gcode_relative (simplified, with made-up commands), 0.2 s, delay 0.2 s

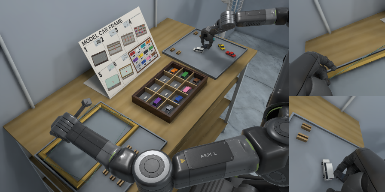R 465 -481 75, -1 -3 -100, 87 -49 0, 16, tips 16 25 125, 16 68 126, 7 44 74, -10 40 66, -21 39 60. L 670 352 96, -2 -31 -95, -100 5 0, 55, tips 15 1 124, 15 -94 125, 6 -44 74, -10 -40 66, -22 -39 60. Base. Camera 129 701 868, 38 -60 -71, -85 -52 -1

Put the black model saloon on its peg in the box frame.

T1 G91 G1 X2.9 Y-17.0 Z-10.8 A0.6 B-0.1 C-1.5 S15.6
T2 G91 G1 X0.2 Y-0.3 Z0.0 A0.0 B0.0 C0.0 S54.8
